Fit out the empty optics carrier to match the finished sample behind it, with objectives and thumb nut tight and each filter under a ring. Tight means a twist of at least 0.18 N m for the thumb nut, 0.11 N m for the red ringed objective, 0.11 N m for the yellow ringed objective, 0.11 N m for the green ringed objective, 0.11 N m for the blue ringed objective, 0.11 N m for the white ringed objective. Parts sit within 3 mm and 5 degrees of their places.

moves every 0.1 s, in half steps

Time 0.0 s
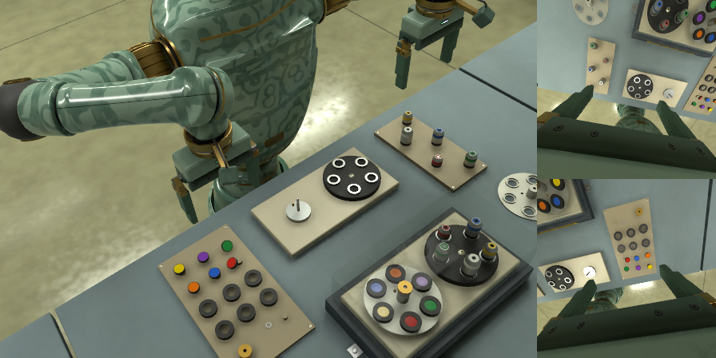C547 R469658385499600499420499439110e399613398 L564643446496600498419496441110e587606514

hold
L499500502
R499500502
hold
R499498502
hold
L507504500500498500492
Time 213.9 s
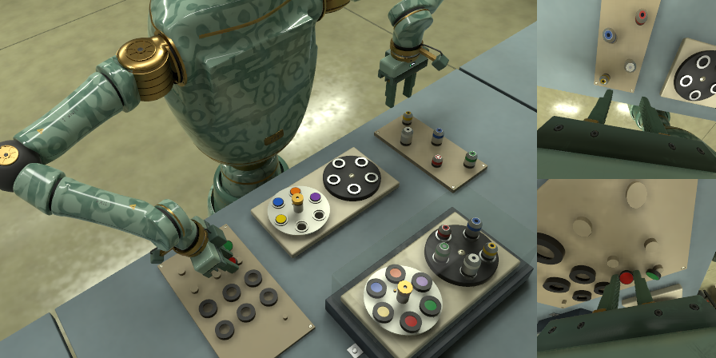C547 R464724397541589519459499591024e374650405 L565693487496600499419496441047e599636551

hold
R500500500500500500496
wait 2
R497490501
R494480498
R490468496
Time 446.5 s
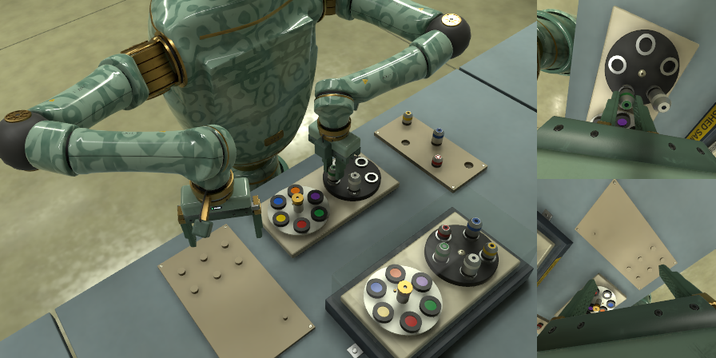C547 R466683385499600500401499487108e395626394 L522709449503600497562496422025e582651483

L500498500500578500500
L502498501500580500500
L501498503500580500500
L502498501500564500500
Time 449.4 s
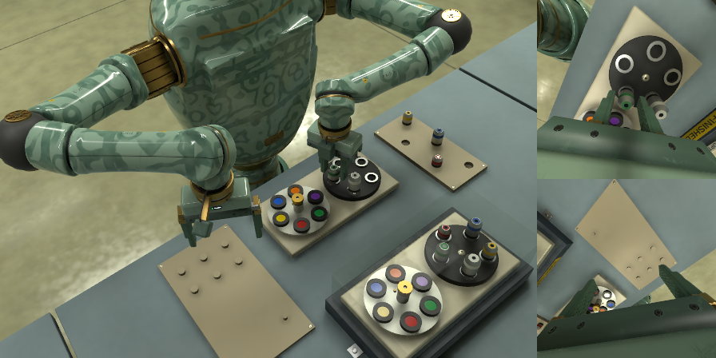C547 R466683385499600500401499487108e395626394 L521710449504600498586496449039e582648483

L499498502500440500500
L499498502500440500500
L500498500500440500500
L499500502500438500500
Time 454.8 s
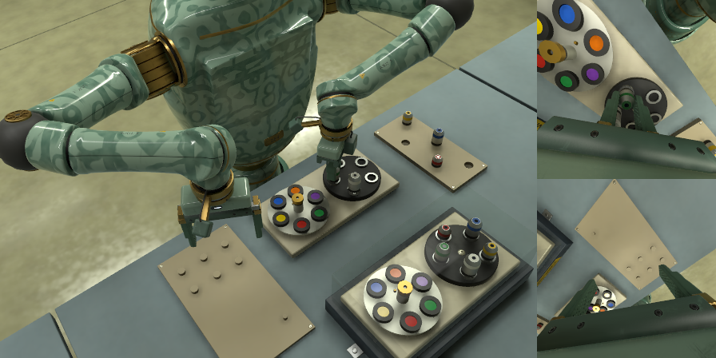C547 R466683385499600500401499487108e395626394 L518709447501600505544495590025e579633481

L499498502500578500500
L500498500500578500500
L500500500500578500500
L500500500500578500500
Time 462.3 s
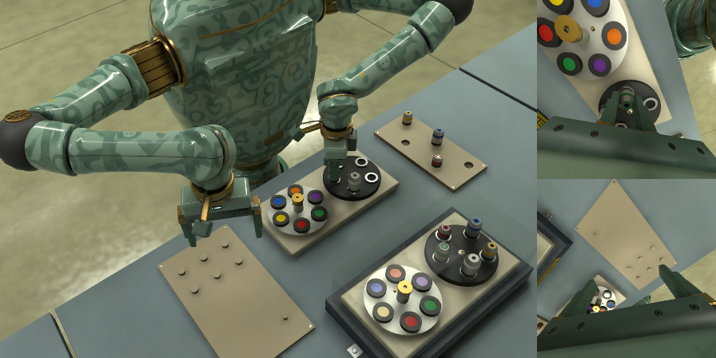C547 R466683385499600500401499487108e395626394 L518709446500600505508496600025e578630481

hold
L499500502500500500500
L499500502500500500493
L499500502500500500504
hold
hold
hold
hold
hold
hold
hold
L500500500
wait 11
L502500501500516500500
L502500501500546500500
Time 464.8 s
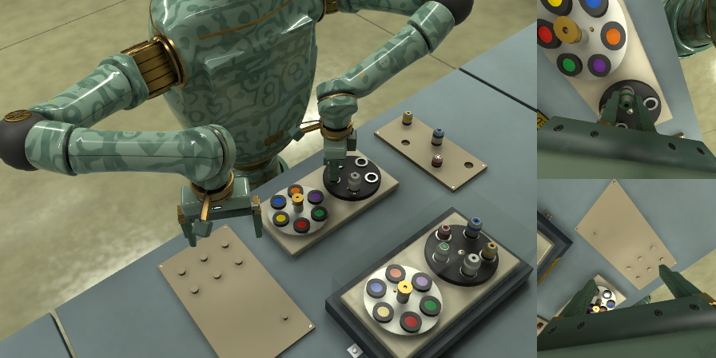C547 R466683385499600500401499487108e395626394 L518709446500600505513496599025e579630481

L501500503500570500500
L501500503500578500500
L502500501500578500500
L502500501500578500500
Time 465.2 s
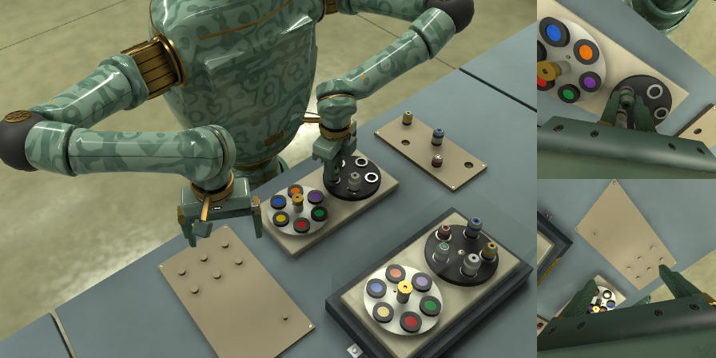C547 R466683385499600500401499487108e395626394 L518709448502600504563496578025e580635482

L502498501500580500500
L500498500500578500500
L500498500500578500500
L500498500500580500500
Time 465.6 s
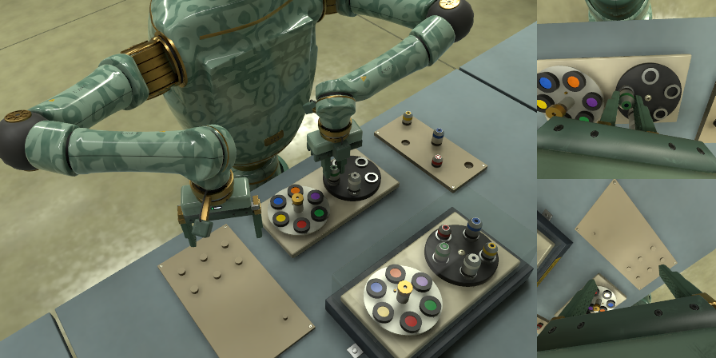C547 R466683385499600500401499487108e395626394 L519709449504600502596496528025e581641482

L502498501500578500500
L502498501500578500500
L500498500500580500500
L500498500499580502500
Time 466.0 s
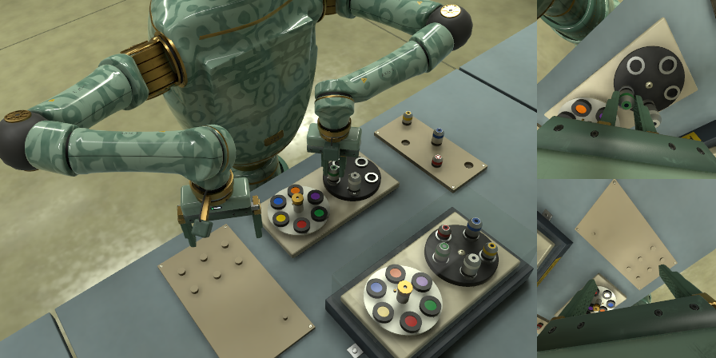C547 R466683385499600500401499487108e395626394 L521709450504600499595496469025e581646482

L500498500499578502500
L500498500500578500500
L500498500500578500500
L500498500500580500500
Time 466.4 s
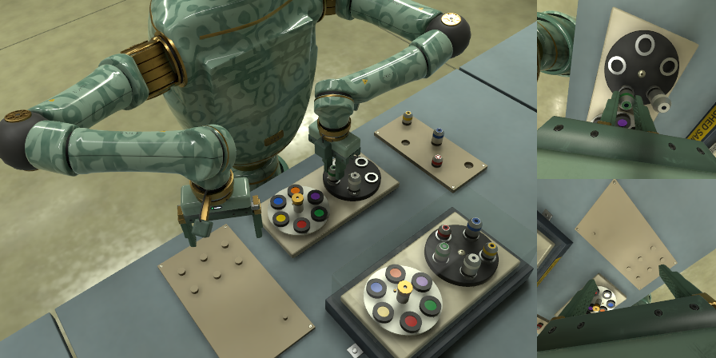C547 R466683385499600500401499487108e395626394 L522710449503600497562496421025e582651483

L499498502500580500500
L499498502499578502500
L499498502499578502500
L499498502500564500500
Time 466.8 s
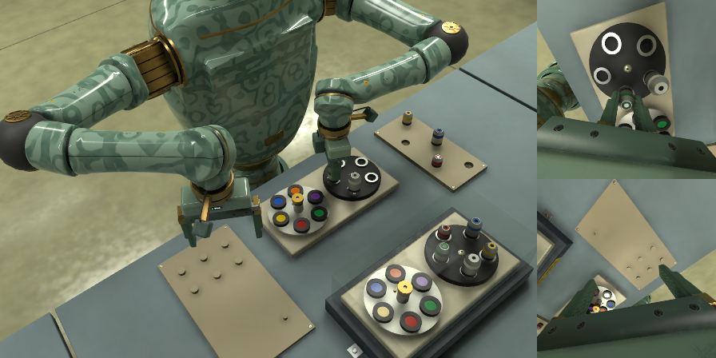C547 R466683385499600500401499487108e395626394 L523710448500600496507496400025e582656484

L499498502500532500500
hold
L499498502500500500500
hold
L499498502500500500514
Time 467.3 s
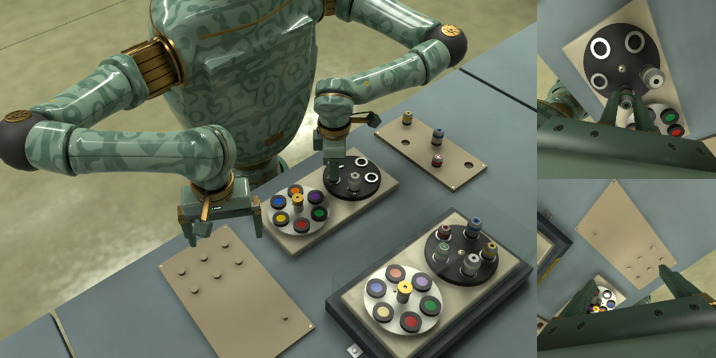C547 R466683385499600500401499487108e395626394 L523710447500600496492496400025e582657484

hold
hold
L500500500
hold
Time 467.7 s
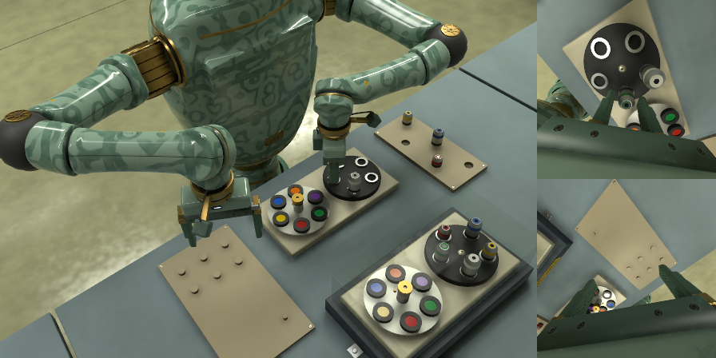C547 R466683385499600500401499487108e395626394 L523710447500600496492496400039e582657484

hold
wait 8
L499498502500488500500
L499498502500464500500
L500500500500446500500
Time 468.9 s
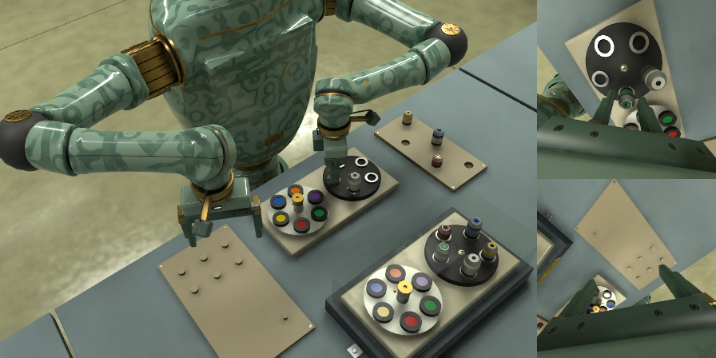C547 R466683385499600500401499487108e395626394 L523709448500600496505496400039e582656484

L502500501500440500500
L501498503500438500500
L499500502500438500500
L499500502500440500500
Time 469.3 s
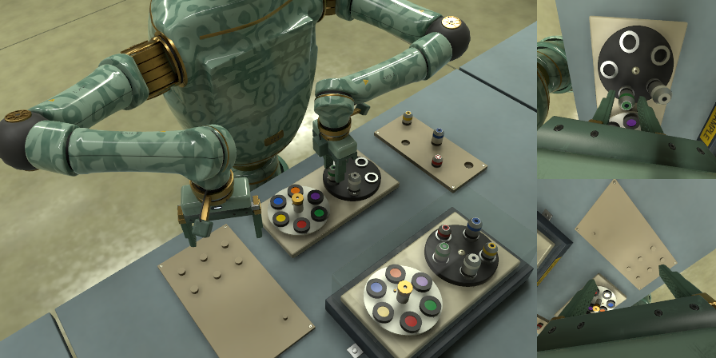C547 R466683385499600500401499487108e395626394 L522710449502600496549496413039e582652483

L499498502500440500500
L499498502500440500500
L499500502500438500500
L500498500500438500500
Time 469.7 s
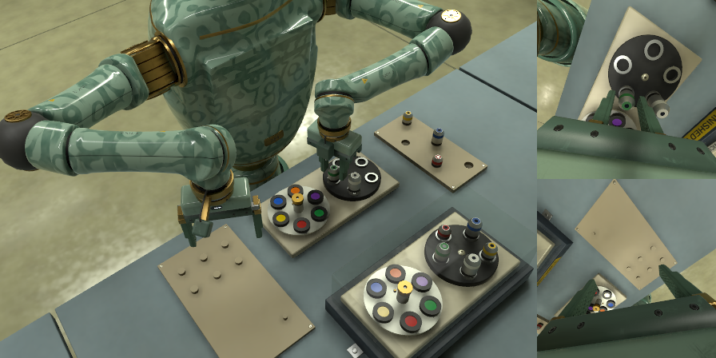C547 R466683385499600500401499487108e395626394 L521710450504600498583496444039e582648483

L500498500500440500500
L500500500500440500500
L500500500500440500500
L500498500500438500500
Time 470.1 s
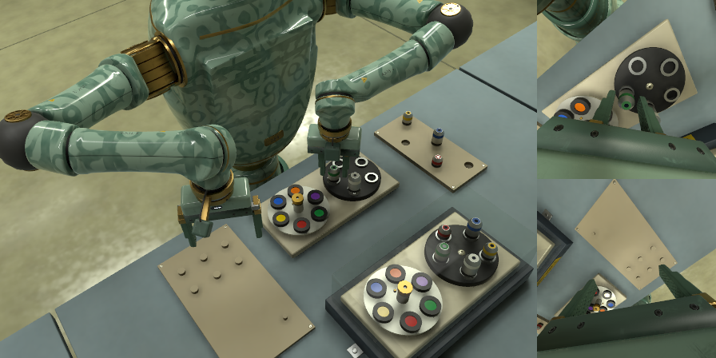C547 R466683385499600500401499487108e395626394 L520710450504600500599496487039e581644482

L500498500500438500500
L499498502500440500500
L499498502500440500500
L499500502500440500500
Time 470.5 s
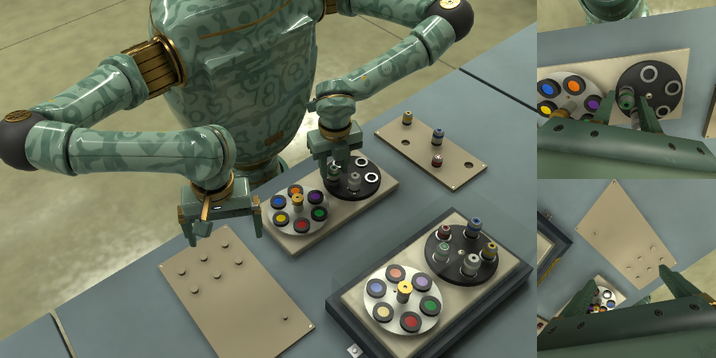C547 R466683385499600500401499487108e395626394 L519709449504600502594496533039e581639482

L500500500500440500500
L500498500502438501500
L500498500502438501500
L499500502501440498500
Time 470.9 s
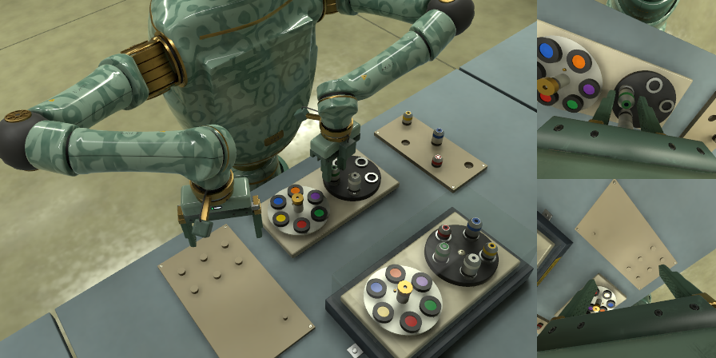C547 R466683385499600500401499487108e395626394 L518709448502600504569496572039e580636482

L499500502501440498500
L497498501500440500500
L500498500500440500500
L500498500500438500500
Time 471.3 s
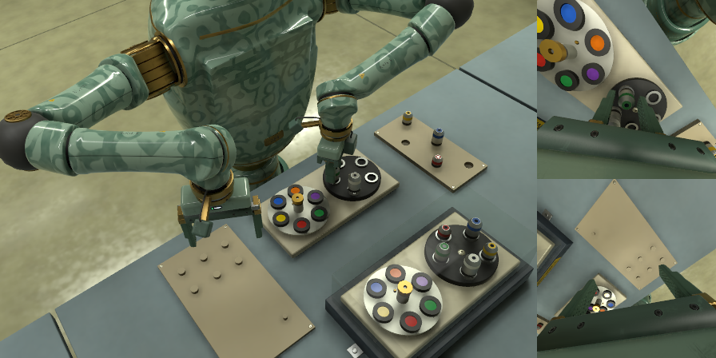C547 R466683385499600500401499487108e395626394 L518710447501600505530495595039e579631481

L499498502500450500500
L499500502500476500500
hold
hold
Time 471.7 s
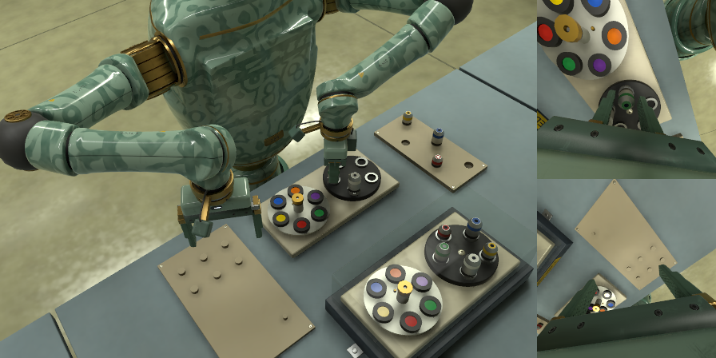C547 R466683385499600500401499487108e395626394 L518710446499600505508495600039e578629481

hold
hold
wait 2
L499498502500500500493
hold
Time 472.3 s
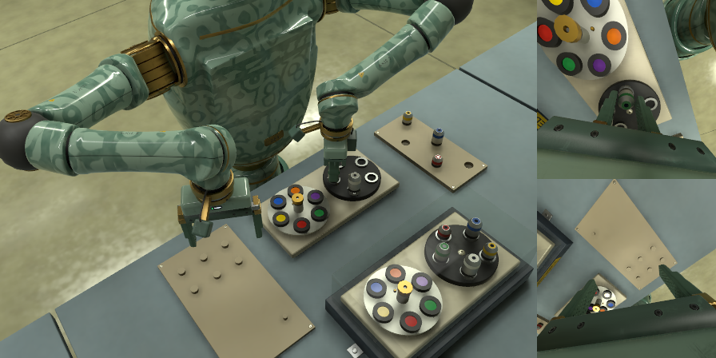C547 R466683385499600500401499487108e395626394 L518709446499600505508495600032e578629481

L500500500500500500493
L502500501
L502500501500500500493
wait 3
L499500502
hold
hold
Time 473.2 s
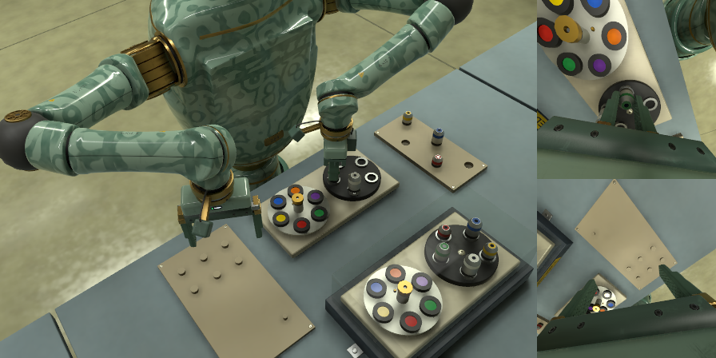C547 R466683385499600500401499487108e395626394 L518709446499600505508495600025e578629481

hold
hold
hold
hold
hold
L500498500
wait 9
L500498500500514500500
L499498502500546500500
L501498503500570500500
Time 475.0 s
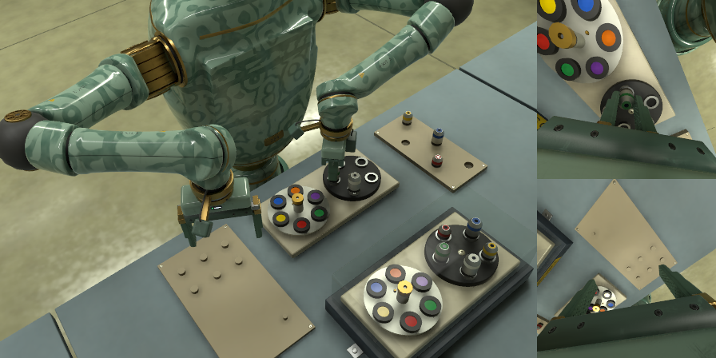C547 R466683385499600500401499487108e395626394 L518709447500600505523495597025e579631481

L501498503500578500500
L501498503500580500500
L500498500500578500500
L500498500500578500500
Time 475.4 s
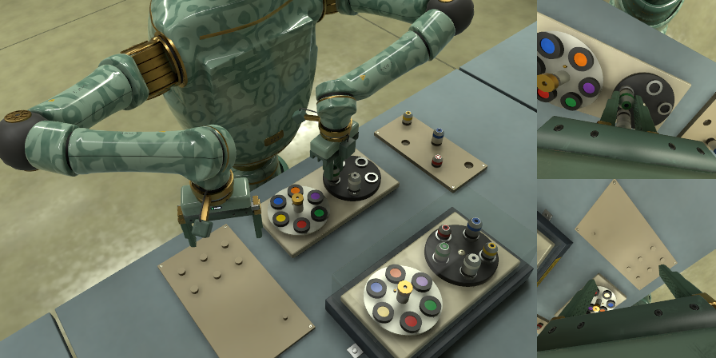C547 R466683385499600500401499487108e395626394 L518709448503600504574495567025e580636481

L500498500499578502500
L502498501499580502500
L502498501499580502500
L500498500500578500500
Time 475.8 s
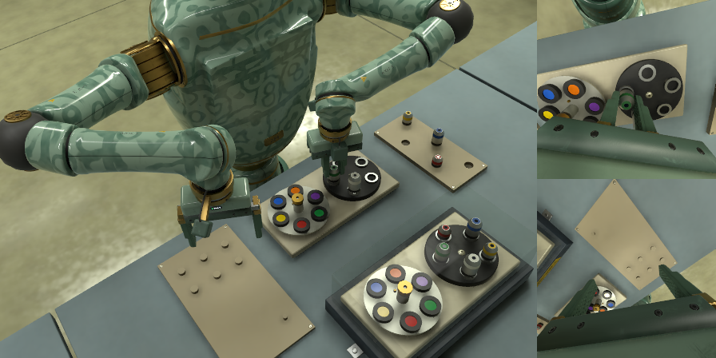C547 R466683385499600500401499487108e395626394 L519709449504600502599496514025e581641482

L500498500500578500500
L500498500499580502500
L500498500499580502500
L500498500499578502500
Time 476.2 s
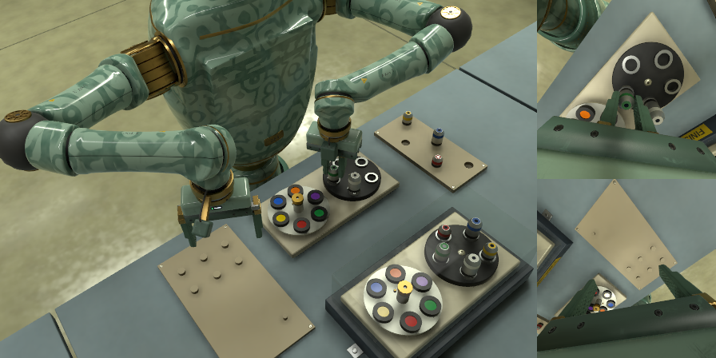C547 R466683385499600500401499487108e395626394 L521709450504600499589496456025e581647482

L500498500499578502500
L500498500499578502500
L500498500500578500500
L500498500500580500500
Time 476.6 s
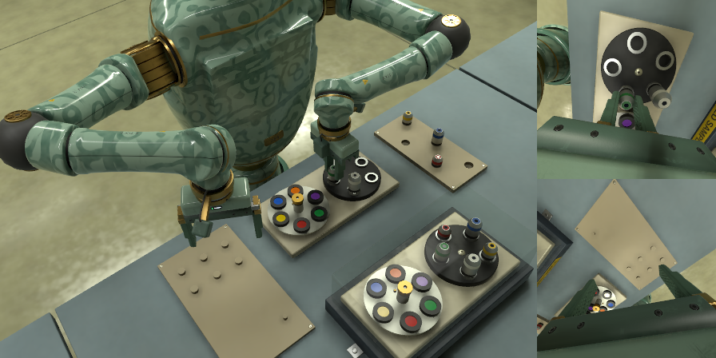C547 R466683385499600500401499487108e395626394 L522709449503600497549496413025e582652483

L499500502499580502500
L499500502499578502500
L499498502500562500500
L499498502500532500500
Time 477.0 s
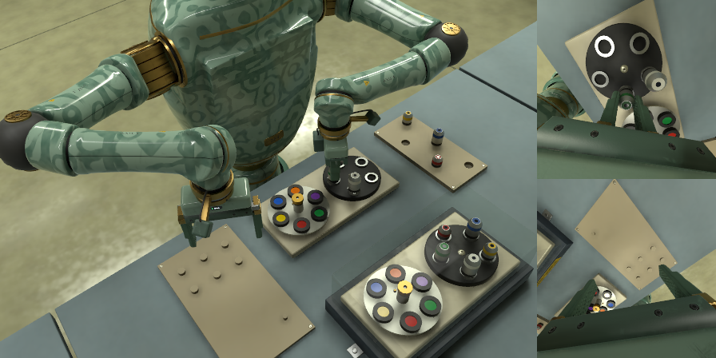C547 R466683385499600500401499487108e395626394 L523710447500600496497496400025e582657484

L499498502500510500500
hold
hold
L499498502500500500514
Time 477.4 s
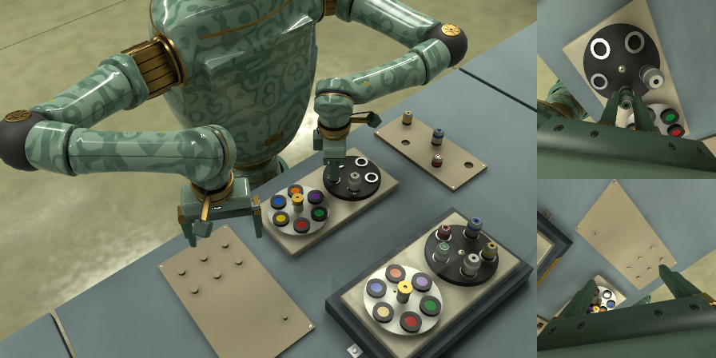C547 R466683385499600500401499487108e395626394 L523710447500600496492496400025e582657484

hold
hold
L500500500
hold
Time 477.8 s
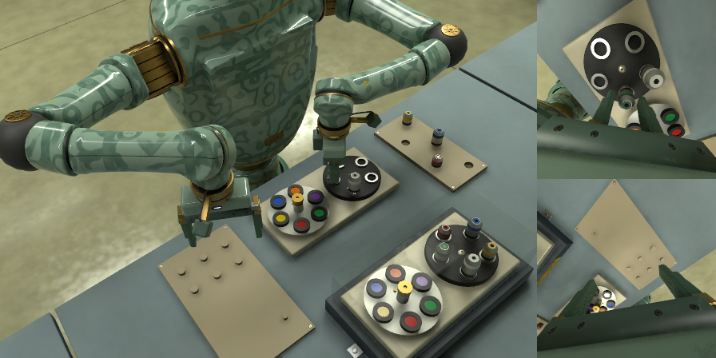C547 R466683385499600500401499487108e395626394 L523710447500600496492496400039e582657484

hold
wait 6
Le500518504
L499498502502500501500
Le500518504
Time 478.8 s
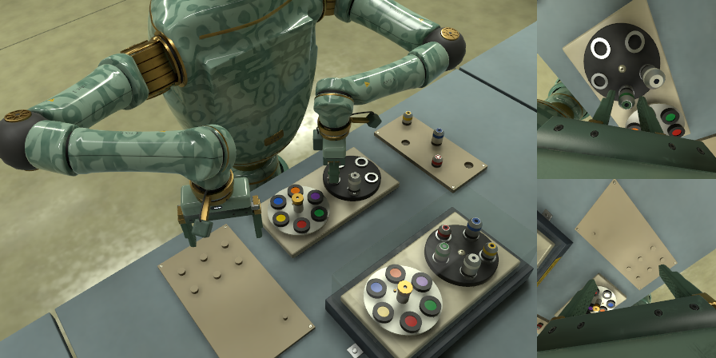C547 R466683385499600500401499487108e395626394 L523709447500600496492496400039e582660485

L500500500501500503500
L499500502
hold
hold
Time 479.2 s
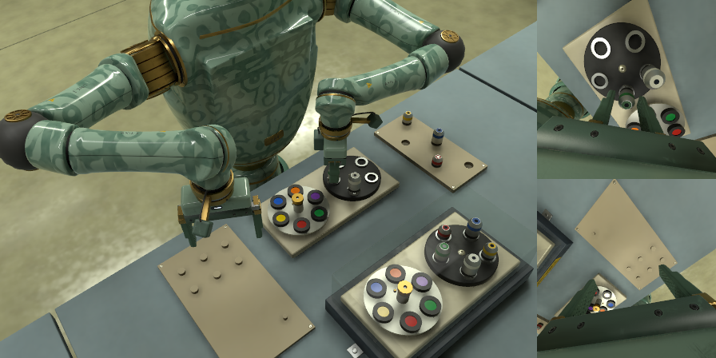C547 R466683385499600500401499487108e395626394 L523709447498600497492496400039e582662486

hold
L500500500500486500500
L500500500500462500500
L499498502500444500500
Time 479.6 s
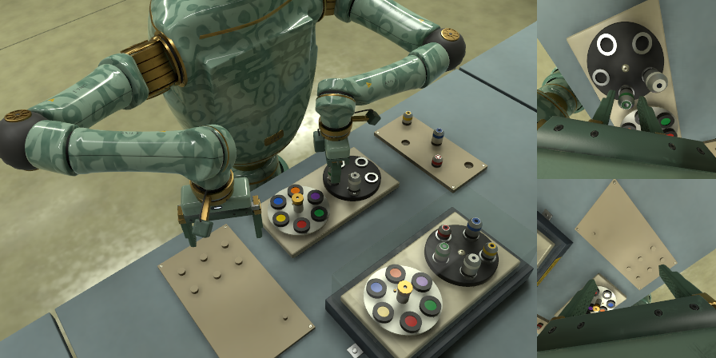C547 R466683385499600500401499487108e395626394 L523709448499600496511496401039e582660485

L499498502500438500500
L500498500500438500500
L500500500500440500500
L498500499500440500500
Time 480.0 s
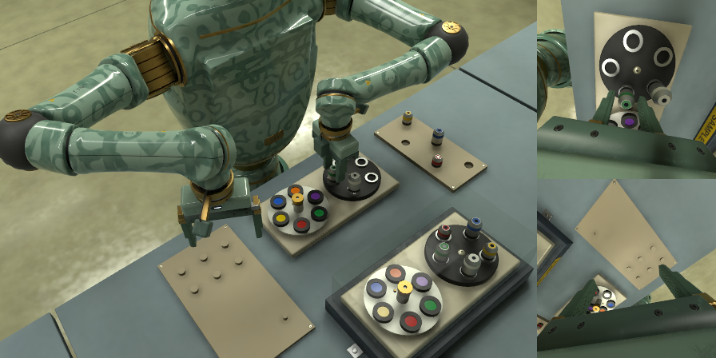C547 R466683385499600500401499487108e395626394 L522709449501600496554497416039e582656485

L499500502500438500500
L500498500500438500500
L499498502500440500500
L499498502500440500500
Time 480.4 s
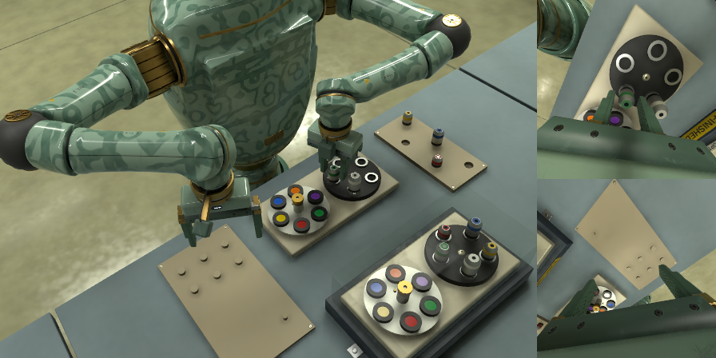C547 R466683385499600500401499487108e395626394 L521709449502600497586497450039e582652484

L499500502500440500500
L500500500500440500500
L499498502500438500500
L499498502500438500500
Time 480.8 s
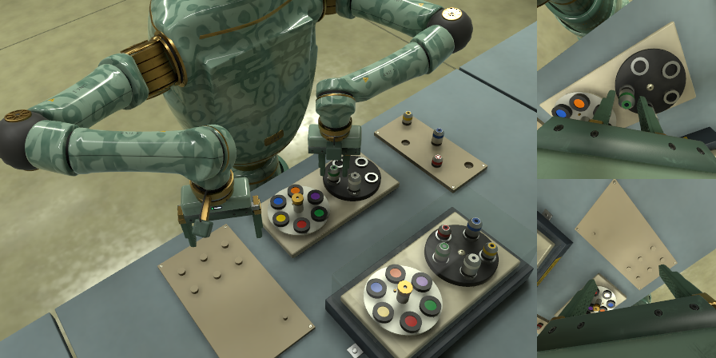C547 R466683385499600500401499487108e395626394 L520709449503600499600497494039e582647483

L499498502500440500500
L502500501500440500500
L500500500500440500500
L500498500500440500500
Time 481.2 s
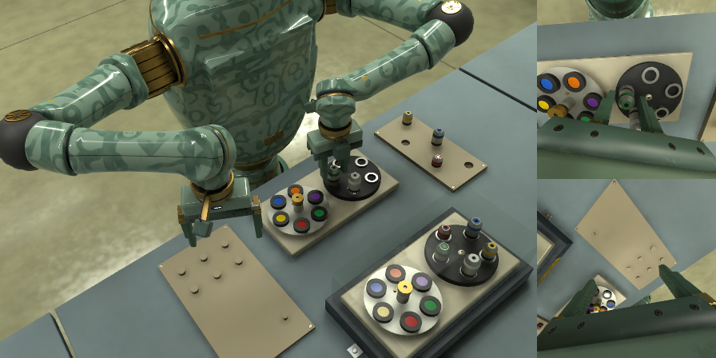C547 R466683385499600500401499487108e395626394 L519710449504600500592497539039e582643483

L500498500500438500500
L501500503502438501500
L500498500502440501500
L500498500501440498500
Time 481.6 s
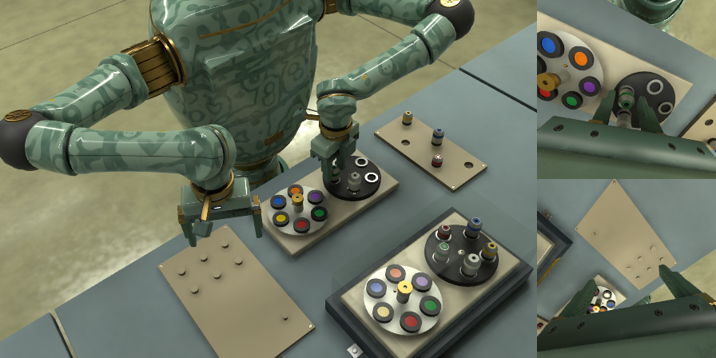C547 R466683385499600500401499487108e395626394 L518709448503600502565496576039e581639482

L499498502501438498500
L499500502500438500500
L500500500500440500500
L500498500500440500500
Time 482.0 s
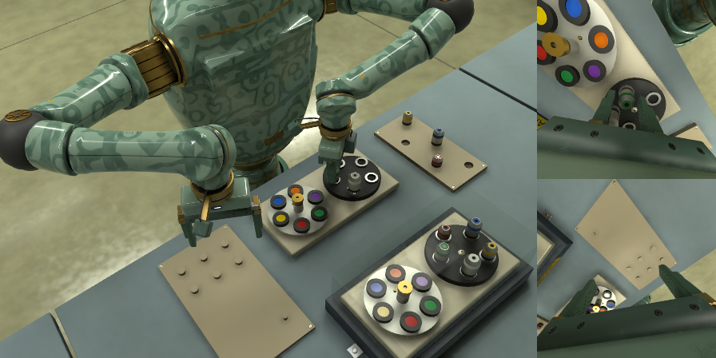C547 R466683385499600500401499487108e395626394 L518710447502600504524496597039e580635482

L500498500500452500500
L499500502500478500500
hold
hold
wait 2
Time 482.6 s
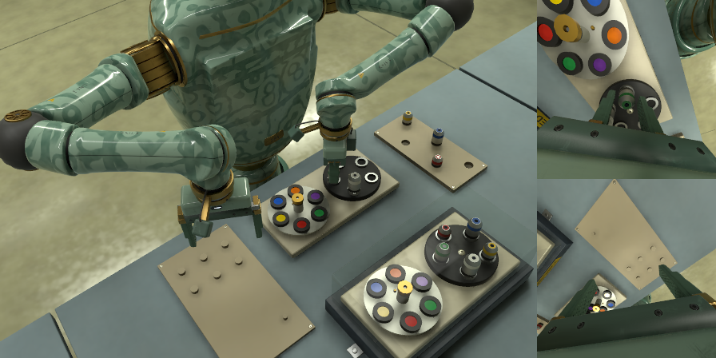C547 R466683385499600500401499487108e395626394 L518710446501600504508496600039e579633481

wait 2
L501498503500500500493
hold
L500498500500500500493
hold
